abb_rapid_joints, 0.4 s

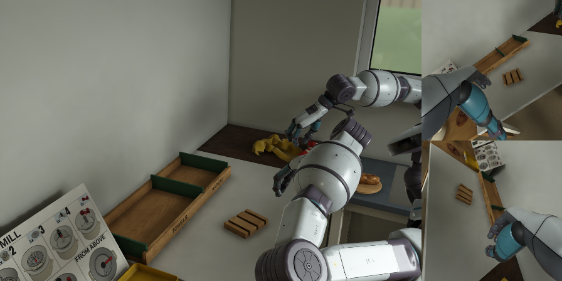R joints 6 110 56 127 96 -61 3, 626 -272 1063, 24 -22 -94, 67 74 0, 19, tips 21 38 153, 30 78 155, 6 78 154. L joints 147 59 -62 144 96 -105 84, 471 164 1089, -1 0 -100, -100 0 1, 119, tips 21 14 152, 30 -130 154, 6 -130 154. Torso joints 251. Base. Camera 142 1371 1803, 43 -81 -41, -88 -48 1
T_ROB_R: MoveAbsJ [6.2,109.6,55.7,127.2,96.3,-61.2,2.6], vmax, fine, tool0;
T_ROB_R: g_MoveTo 19.0;
T_ROB_R: Set_thumb [21.3,38.4,153.2];
T_ROB_R: Set_index [30.3,77.8,154.7];
T_ROB_R: Set_middle [5.7,77.9,154.5];
T_ROB_L: MoveAbsJ [147.0,58.6,-61.7,143.6,95.5,-105.1,83.5], vmax, fine, tool0;
T_ROB_L: g_MoveTo 119.0;
T_ROB_L: Set_thumb [21.4,13.5,151.9];
T_ROB_L: Set_index [29.9,-129.6,153.6];
T_ROB_L: Set_middle [5.8,-130.1,154.5];
Set_torso [251.4];
Set_base [0.0,0.0,0.0];

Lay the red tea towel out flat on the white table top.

T_ROB_R: MoveAbsJ [6.6,102.6,53.0,119.6,101.2,-64.4,-4.8], vmax, fine, tool0;
T_ROB_R: g_MoveTo 50.0;
T_ROB_R: Set_thumb [21.2,21.7,153.2];
T_ROB_R: Set_index [29.6,93.2,154.7];
T_ROB_R: Set_middle [5.7,93.6,154.5];
T_ROB_L: MoveAbsJ [147.0,58.7,-61.7,143.6,95.5,-105.0,83.4], vmax, fine, tool0;
Set_base [0.0,0.1,0.0];
